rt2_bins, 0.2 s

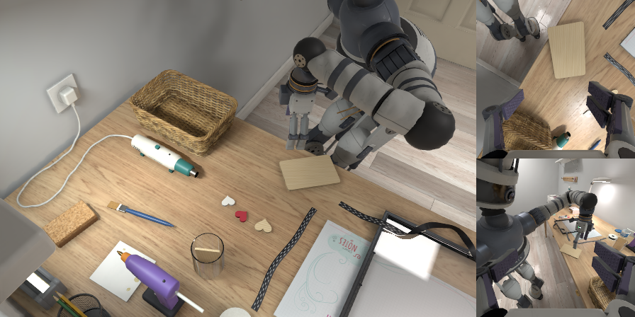R 336 -55 360, -46 82 -34, 87 49 1, 120. L 325 262 145, 2 -2 -100, 17 99 -1, 106. Camera 612 880 858, -15 -60 -78, -98 21 2

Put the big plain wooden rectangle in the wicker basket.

0 128 128 128 128 128 128 0 103 149 120 129 129 143 15
